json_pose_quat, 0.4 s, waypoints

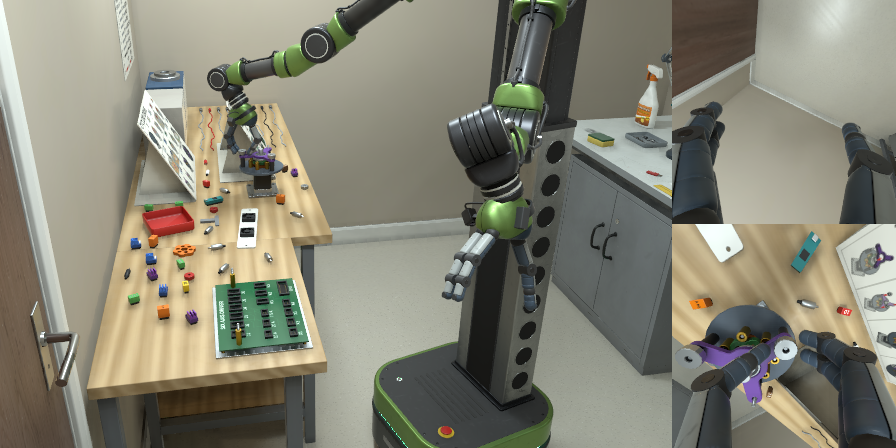R 491 -607 951, 5 -6 -100, 72 -69 7, 31, tips 0 -24 145, 12 25 147, -12 25 147. L 530 683 1140, 33 35 -88, -94 6 -33, 126, tips 0 75 145, 12 -74 147, -12 -74 147. Base. Camera 1105 1325 1654, -40 -81 -43, -90 44 1
{"right": {"position": [0.491, -0.607, 0.951], "rotation": [0.035, 0.918, 0.394, 0.010], "gripper": 0.031, "thumb": [0.000, -0.024, 0.145], "index": [0.012, 0.025, 0.147], "middle": [-0.012, 0.025, 0.147]}, "left": {"position": [0.530, 0.683, 1.140], "rotation": [0.248, -0.684, 0.685, 0.004], "gripper": 0.126, "thumb": [0.000, 0.075, 0.145], "index": [0.012, -0.074, 0.147], "middle": [-0.012, -0.074, 0.147]}, "base": [0.000, 0.000, 0.000]}

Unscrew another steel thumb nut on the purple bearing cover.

{"right": {"position": [0.494, -0.603, 0.950], "rotation": [0.035, 0.999, 0.042, 0.003], "gripper": 0.033, "thumb": [0.000, -0.025, 0.145], "index": [0.012, 0.025, 0.146], "middle": [-0.012, 0.026, 0.147]}, "left": {"position": [0.532, 0.686, 1.138], "rotation": [0.247, -0.685, 0.686, 0.004]}, "base": [0.001, 0.001, -0.001]}
